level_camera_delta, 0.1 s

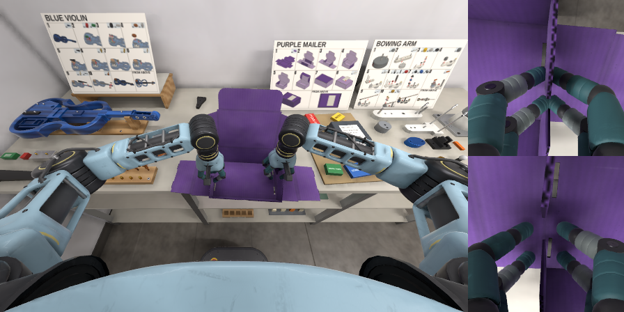R 157 517 285, 0 100 0, -100 0 -1, 23, tips 19 -20 131, 19 19 131, -19 20 131, -19 -21 131. L -74 499 264, 0 100 0, -100 0 -1, 0, tips 19 8 129, 19 -6 129, -19 -2 130, -19 8 130. Base. Head 0 55. Camera 541, 0 82 57, 100 0 0

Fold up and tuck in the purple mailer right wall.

R500500500500500500505t500499500i500503500m500502500r500497500 L500500500t500488494i500518489m500521486r500476487 B500500500
